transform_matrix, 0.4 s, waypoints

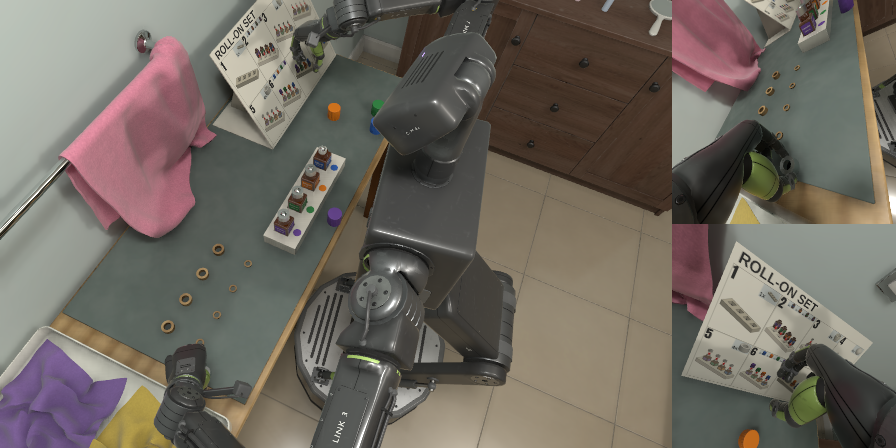R 351 -425 983, 0 0 -100, 91 -42 0, 33, tips 15 23 124, 23 71 125, 6 71 125, -10 41 66, -21 39 60. L 357 335 810, 2 1 -100, -47 88 0, 11, tips 15 -27 124, 16 -63 125, 6 -43 65, -9 -41 58, -21 -41 52. Base. Camera 95 491 1836, 7 -49 -87, -97 -25 6
right matrix: 0.423 0.906 -0.003 0.351 0.906 -0.423 0.004 -0.425 0.003 -0.004 -1.000 0.983; gripper: 0.033; thumb: 0.015 0.023 0.124; index: 0.023 0.071 0.125; middle: 0.006 0.071 0.125; ring: -0.010 0.041 0.066; little: -0.021 0.039 0.060
left matrix: -0.884 -0.466 0.016 0.357 -0.466 0.885 0.007 0.335 -0.017 -0.001 -1.000 0.810; gripper: 0.011; thumb: 0.015 -0.027 0.124; index: 0.016 -0.063 0.125; middle: 0.006 -0.043 0.065; ring: -0.009 -0.041 0.058; little: -0.021 -0.041 0.052
base: 0.000 0.000 0.000

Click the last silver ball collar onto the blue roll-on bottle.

right matrix: 0.423 0.906 -0.003 0.351 0.906 -0.423 0.005 -0.426 0.004 -0.005 -1.000 0.983; index: 0.024 0.070 0.125; middle: 0.006 0.071 0.126; ring: -0.010 0.041 0.065; little: -0.021 0.039 0.059
left matrix: -0.884 -0.466 0.016 0.358 -0.466 0.885 0.007 0.332 -0.017 -0.001 -1.000 0.819; gripper: 0.000; thumb: 0.016 -0.043 0.119; index: 0.018 -0.047 0.120; middle: 0.006 -0.044 0.063; ring: -0.010 -0.042 0.057; little: -0.021 -0.042 0.050
